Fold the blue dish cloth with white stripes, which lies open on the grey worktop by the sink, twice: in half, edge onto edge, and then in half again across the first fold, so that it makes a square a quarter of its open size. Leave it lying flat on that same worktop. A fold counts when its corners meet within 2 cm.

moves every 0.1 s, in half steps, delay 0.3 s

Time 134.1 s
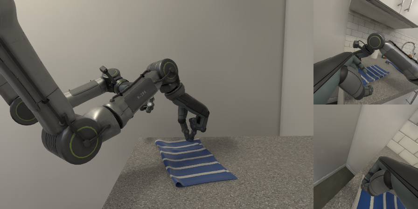C512 R526574466491599511598507519000t518547648i520560649m508552582r488548574l475548566e450547394 L484551467506560420404526513027t518475648i518413649m508448588r488452579l475454571e385546476

R499498498m500500497r500501497
Rm500501497r499501497l500501498
hold
Rr499502498
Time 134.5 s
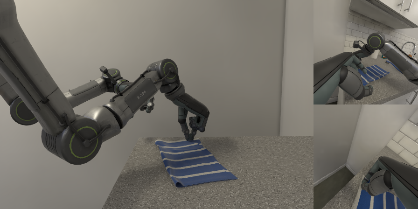C512 R526574466491599511598507519000t518548648i520560649m508552577r489549570l474549562e450547394 L484551467506560420404526513027t518475648i518413649m508448588r488452579l475454571e385546476

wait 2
R504498499
R510498499
R515498500
R515498502
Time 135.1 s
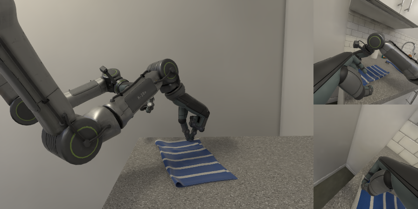C512 R526574465491599511598507519000t517548648i520560649m508553575r488551567l474550561e450547394 L484551467506560420404526513027t518475648i518413649m508448588r488452579l475454571e385546476

R511498501
hold
hold
hold
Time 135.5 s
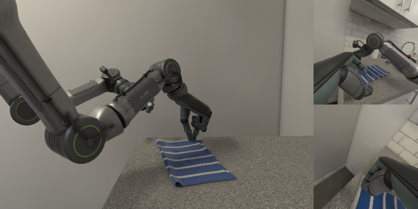C512 R528574466491599511598507519000t517548648i520560649m508553575r488551567l474550561e453546393 L484551467506560420404526513027t518475648i518413649m508448588r488452579l475454571e385546476

L518512497501500496500t500497500
Ri502488496 L540528494504500493500t500495500i499504500
L560544491508498490500t500494500
L567552488509498487500t500495500i500504500
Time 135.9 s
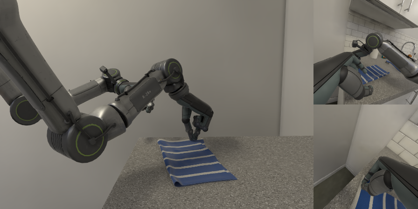C512 R529574466491599511598507519000t517548648i520560649m508553575r488551567l474550561e453546393 L484551467506560420405527513026t518475648i518413649m508448588r488452579l475454571e385546476

L563552488510498489500t500496500i500504500
L555548488508498490500t500497500i500504500
L540542487i500504500
L529538484t500498500i500502500
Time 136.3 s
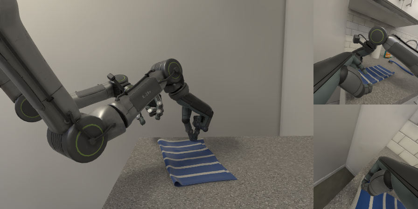C512 R529574466491599511598507519000t517547648i520560649m508553575r488551567l474550561e453546393 L495559465509562422406532514017t518468648i518418649m508448588r488452579l475454571e391543476

L520534482503498497500t501491498i501509498m500500498r500500498l500500499
L516530481t500499500i500502500m500500501r500500499l500500501
L509520485t500495499i500505499m499500500l500500499
Lt499504501i499497501m500500501r500500501l500500501
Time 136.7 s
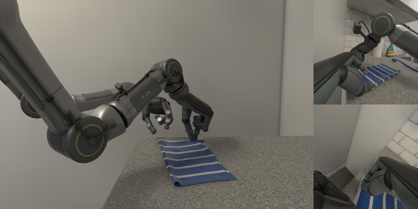C512 R529574466491599511598507519000t517547648i520560649m508553575r488551567l474550561e453546393 L501566463512563423407534514011t518464648i518423649m508448587r488452579l475454570e395540476

L499502498m500500501
hold
Lt500502500
hold
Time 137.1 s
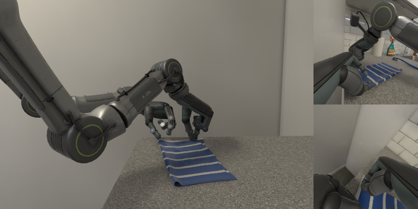C512 R529574466491599511598507519000t517547648i520560649m508553575r488551567l474550561e453546393 L503569462512564424407534514010t518464648i518423649m508448588r488452579l474454571e396540475

L498502499
L498508501
L502512499
L507512502
L511508501
L515504502
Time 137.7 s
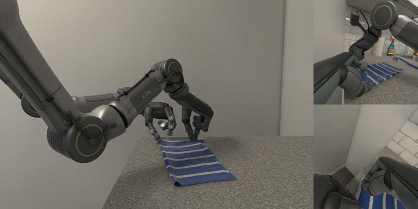C512 R529574466491599511598507519000t517547648i520560649m508553575r488551567l474550561e453546393 L503570462512564424407534514013t518466648i518423649m508448589r488452579l474454571e396540475

L517500502
L517500502
L517500502
L517498502
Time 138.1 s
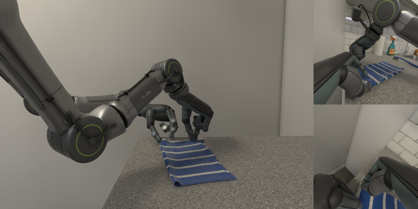C512 R529574466491599511598507519000t517547648i520560649m508553575r488551567l474550561e453546393 L505572462512564424407534514013t518466648i518422649m508448589r488452579l474454571e399538477

L515498502
hold
hold
hold
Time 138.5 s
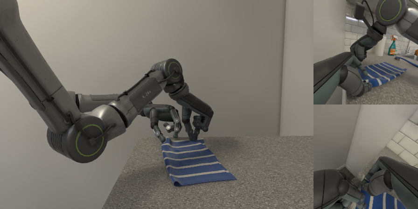C512 R529574466491599511598507519000t517547648i520560649m508553575r488551567l474550561e453546393 L508572462512564424407534514013t518466648i518422649m508448589r488452579l474454571e402535479

hold
hold
hold
L497498497
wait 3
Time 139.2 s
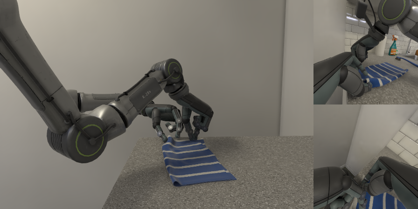C512 R529574466491599511598507519000t517547648i520560649m508553575r488551567l474550561e453546393 L509572463512564424407534514013t518466648i518422649m508448589r488452579l474454571e402535479

R499498498505498505500 L493496506
R501498498509496510500 L488496516t500498500i500502500
R503498495512494513500 L488496526t500496499i500504499m500500499r500500499l500500499
R503498495514492515500 L491498529t500499500i500501500m499500500r499500500l501500500
R501500496514492515500 L503502528t500497500i500503500
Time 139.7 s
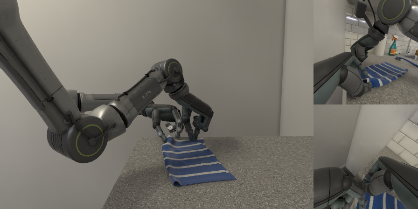C512 R529574466490599512598508519000t517547648i520560649m508553575r488551567l474550561e454546392 L509572463512564424407534514013t518466648i518422649m508448589r488452579l474454571e402535479

R501500496514492515500 L515504525t500496499i500504499m500500499r500500499l500500499
R501500498514494515500 L527506516t500501500i500501500m501500500r501500500l500499500
R501498498514494513500 L529504507t500499501i500502501l500500501
R501498498511496510500 L521502503t500497499i500503499l501500500
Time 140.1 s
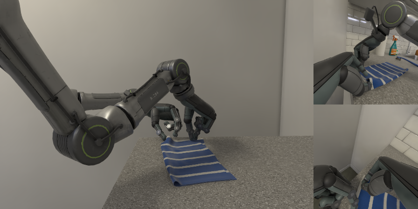C512 R529574465481597519596514524000t517547648i520560649m508553575r488551567l474550561e459546387 L508572467512564424407534514008t518463648i518426649m507449588r488453579l475454571e403533483

Lt501486496i502514495m500500497r500499497l500500497
L502498499t501479493i504521492m500500496r500500496l501500497
R496498499 Lt502482494m500500496l501500497
Lt501490497i502509497m500500496r499500497l501499497
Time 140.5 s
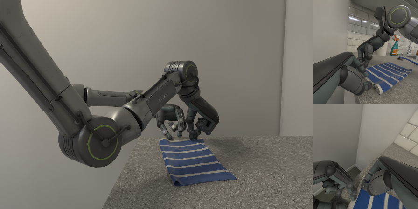C512 R529574465474594524594518528000t517547648i520559649m508553575r488551567l474550561e463546383 L513573469512564424407534514002t519459647i519430648m508449588r489453578l475453571e408528486

Lt499510503i498489504m499500504r499500504l500500503
Lm499501504r500500502l500500502
Lr500500503
Lm500499502r500500502l500500502
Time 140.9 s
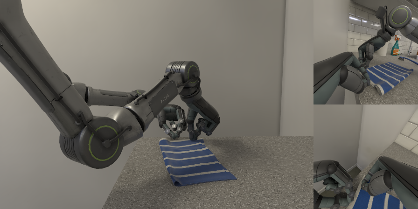C512 R529574465474593525594519528000t517547648i520560649m508553575r488551567l474550561e463546383 L513573469512564424407534514000t519451645i521438646m508448583r488452574l475453567e408527486

Li499499500
Lt499502501
hold
hold
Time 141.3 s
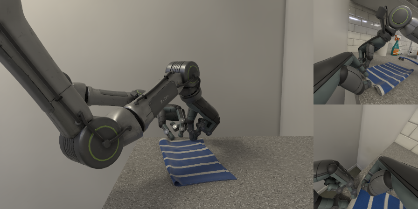C512 R529574465474593525594519528000t517547648i520560649m508553575r488551567l474550561e463546383 L513573469512564424407534514004t519459648i518428650m507448589r488453579l475453571e408527486

hold
hold
Lt498502501
hold
hold
Lt498503500
hold
hold
hold
hold
hold
Lt497503501
hold
hold
Lt497504500
hold
hold
hold
hold
hold
hold
Lt497504501
hold
hold
hold
hold
hold
Lt497504501
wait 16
